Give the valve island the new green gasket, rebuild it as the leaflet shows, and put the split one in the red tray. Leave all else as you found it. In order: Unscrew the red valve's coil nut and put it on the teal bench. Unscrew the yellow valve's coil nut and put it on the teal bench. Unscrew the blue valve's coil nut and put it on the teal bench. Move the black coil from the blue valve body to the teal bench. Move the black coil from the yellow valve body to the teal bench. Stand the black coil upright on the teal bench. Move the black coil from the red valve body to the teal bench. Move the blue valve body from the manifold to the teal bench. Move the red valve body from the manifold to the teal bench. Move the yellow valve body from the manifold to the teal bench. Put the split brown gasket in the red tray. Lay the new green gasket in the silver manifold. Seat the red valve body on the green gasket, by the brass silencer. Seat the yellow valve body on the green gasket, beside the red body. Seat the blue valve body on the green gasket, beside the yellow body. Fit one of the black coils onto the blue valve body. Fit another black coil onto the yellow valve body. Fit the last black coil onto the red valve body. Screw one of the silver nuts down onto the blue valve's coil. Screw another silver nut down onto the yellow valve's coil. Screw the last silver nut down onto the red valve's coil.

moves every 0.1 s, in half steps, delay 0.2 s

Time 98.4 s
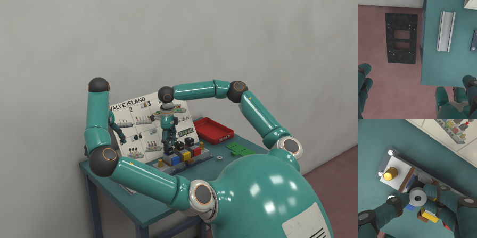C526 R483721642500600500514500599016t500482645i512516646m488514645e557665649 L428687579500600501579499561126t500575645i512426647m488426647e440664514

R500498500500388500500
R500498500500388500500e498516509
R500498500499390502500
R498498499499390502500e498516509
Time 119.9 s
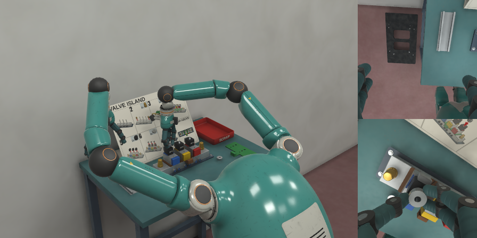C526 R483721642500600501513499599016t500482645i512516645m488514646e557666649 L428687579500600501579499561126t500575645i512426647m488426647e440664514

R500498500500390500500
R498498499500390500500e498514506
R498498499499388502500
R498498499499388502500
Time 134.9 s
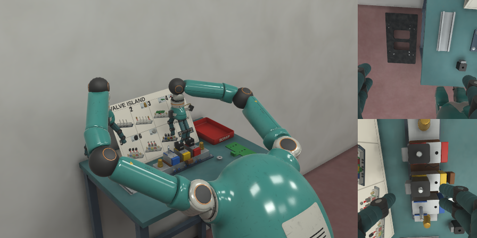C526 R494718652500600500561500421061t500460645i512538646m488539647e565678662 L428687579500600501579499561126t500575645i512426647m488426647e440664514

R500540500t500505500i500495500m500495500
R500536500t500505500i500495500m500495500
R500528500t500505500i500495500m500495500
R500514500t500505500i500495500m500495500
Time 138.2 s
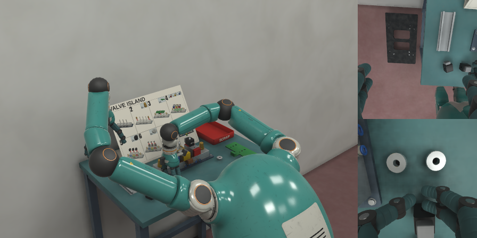C526 R485747606500600501561501421006t500490641i512513643m488513644e545687650 L428687579500600501579499561126t500575645i512426647m488426647e440664514

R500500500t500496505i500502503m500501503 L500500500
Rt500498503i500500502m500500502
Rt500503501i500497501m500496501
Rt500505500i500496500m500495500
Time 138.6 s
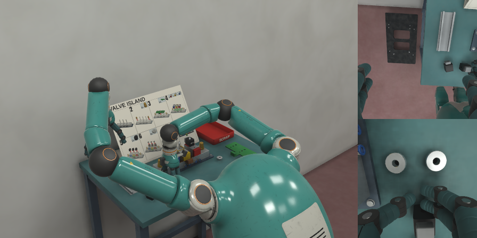C526 R485748606500600501561501421008t500487645i512513646m488512646e545687650 L428687579500600501579499561126t500575645i512426647m488426647e440664514

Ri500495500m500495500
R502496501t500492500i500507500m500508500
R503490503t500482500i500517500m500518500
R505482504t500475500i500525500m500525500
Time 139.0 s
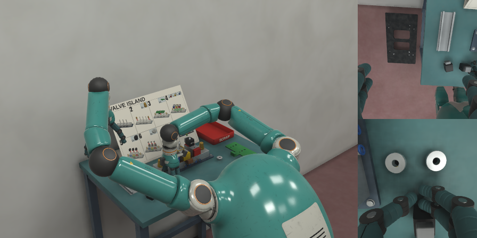C526 R485748606500600501561501421000t500492645i512509646m488508647e545687650 L428687579500600501579499561126t500575645i512426647m488426647e440664514

R506478502t500478500i500522500m500522500
R506480502496500505500
R506484502487500515500
R504486501479498524500t500498500
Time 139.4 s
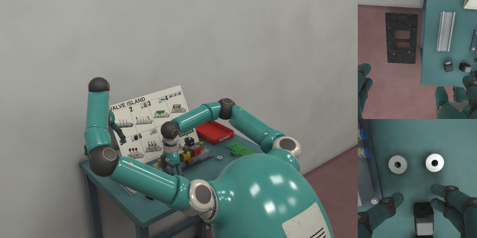C526 R486744607500600501561501421045t500468646i512530647m488530647e546685651 L428687579500600501579499561126t500575645i512426647m488426647e440664514

R504488501474498533500
R503490500472498536500e569530554
R503490500469498536500e573532550
R501490498469498536500e570542544
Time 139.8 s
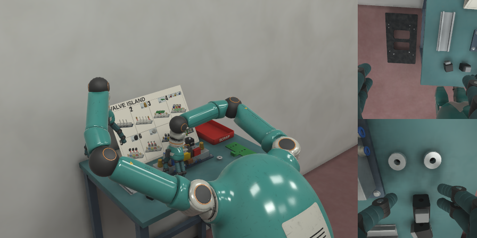C526 R486741606483598487562500421057t500462646i512537647m488536647e555688660 L428687579500600501579499561126t500575645i512426647m488426647e440664514

R503490497470500538500
R501492496473500535500
R501494498475498529500
R500494500482498521500
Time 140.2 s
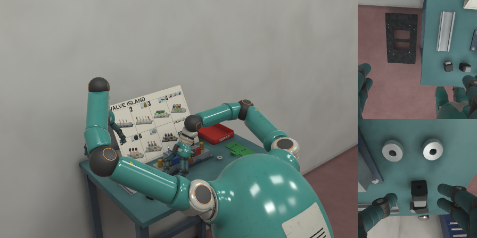C526 R486738605454582464562500422058t500462646i512537647m488536647e574699671 L428687579500600501579499561126t500575645i512426647m488426647e440664514

R500498500491500511500
hold
hold
R500500500
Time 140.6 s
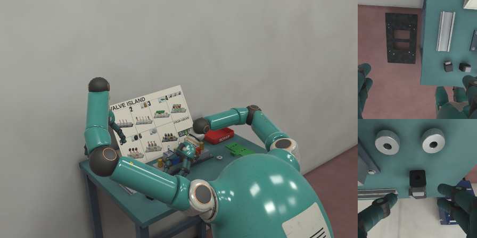C526 R486737605445571456563500422058t500462646i512537647m488536647e579704673 L428687579500600501579499561126t500575645i512426647m488426647e440664514

R498504499t500505500i500495500m500495500
R494512495
R489522491t500505500i500495500m500495500
R488526490t500505500i500495500m500495500
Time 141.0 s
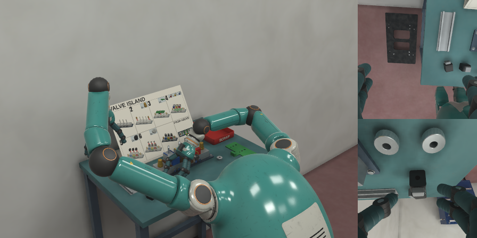C526 R486738605445571456563500422053t500464646i512535647m488534647e579705673 L428687579500600501579499561126t500575645i512426647m488426647e440664514

R488526490t500505500i500495500m500495500
R488524490t500505500i500495500m500495500
R488522490t500505500i500495500m500495500
R488518490t500506500i500495500m500495500
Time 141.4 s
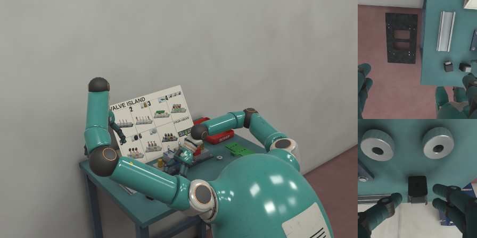C526 R483744602445571456563500422040t500471646i512528647m488528647e575708672 L428687579500600501579499561126t500575645i512426647m488426647e440664514

R491512492t500505500i500495500m500495500
R495506496t500505500i500495500m500495500
Rt500505500i500495500m500495500
R500500500t500501500i500498500m500498500
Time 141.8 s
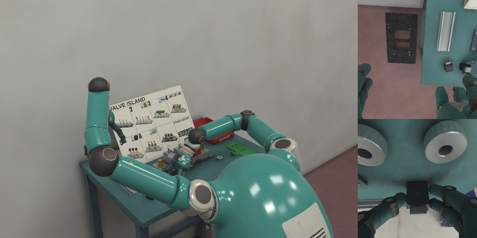C526 R481747600445571456563500422029t500477646i512523647m488522647e572710671 L428687579500600501579499561126t500575645i512426647m488426647e440664514

Rt500507497i500496498m500495498
Rt500514494i500490496m500490496
Rt500520492i500485495m500485495
Rm500485495
hold
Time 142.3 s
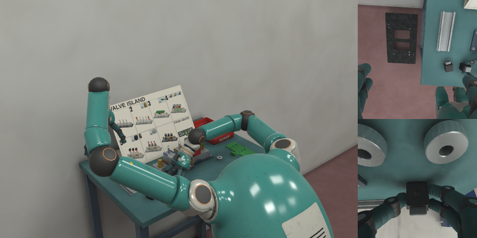C526 R481747600445571456563500422025t500479645i512521646m488521646e572710671 L428687579500600501579499561126t500575645i512426647m488426647e440664514

R500494500496504499500
R500482500488514492500
R500470500482524484500e500476500
R500460500477530480500
R502462501470538474500
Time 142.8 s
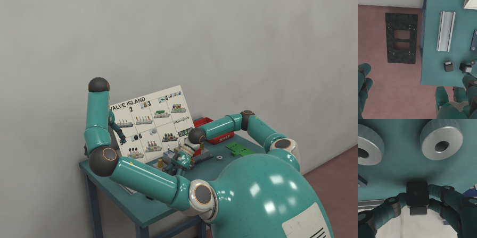C526 R481746600445571455559495419025t500479645i512521646m488521646e572710671 L428687579500600501579499561126t500575645i512426647m488426647e440664514

R500478503458552466500
R500492503450564460500
R502496504444572455500e503492500
R502498504441574452500
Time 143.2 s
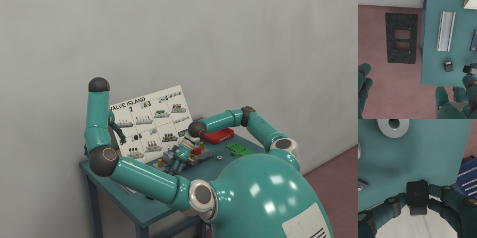C526 R481738601445571455522461411024t500479645i512521646m488521646e572705671 L428687579500600501579499561126t500575645i512426647m488426647e440664514

R502500504440576451500
R502502504440576451500e503492500
R502500504441576452500
R502500504441576452500
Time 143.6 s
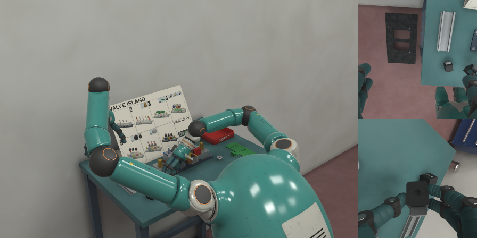C526 R481738601445571455465432435024t500479645i512521646m488521646e573704671 L428687579500600501579499561126t500575645i512426647m488426647e440664514

R500500503441576452500
R500502503440574451500e501492498
R502504504441574452500
R502512504446570456500
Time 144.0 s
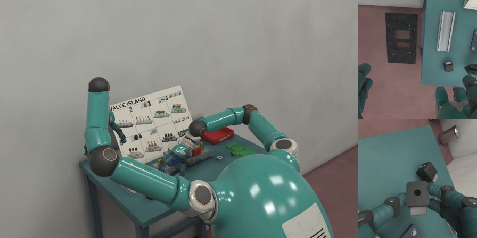C526 R482738602445571456419442509024t500479645i512521646m488521646e574702671 L428687579500600501579499561126t500575645i512426647m488426647e440664514

R502524501452562461500
R500528500458552466500e500504500
R501526498468540473500
R500518500479528482500
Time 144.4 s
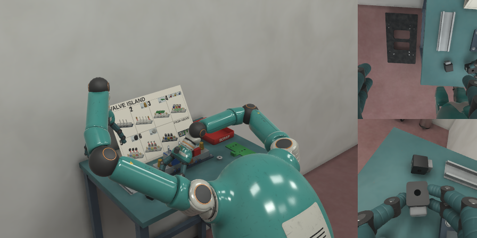C526 R482741603445571456423478560024t500479645i512521646m488521646e575702672 L428687579500600501579499561126t500575645i512426647m488426647e440664514

R500510500489514491500i500489496m500483494
Rt500515494i500497500m500478492
Ri500502502
Ri500504503
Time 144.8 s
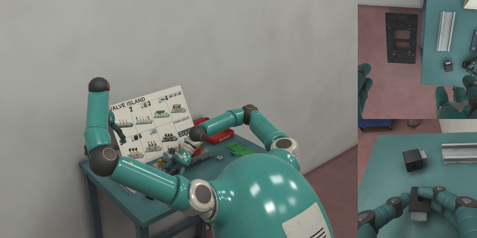C526 R482745603445570455437500578015t500483644i512507641m488523647e575703672 L428687579500600501579499561126t500575645i512426647m488426647e440664514

hold
hold
Ri500501501
hold
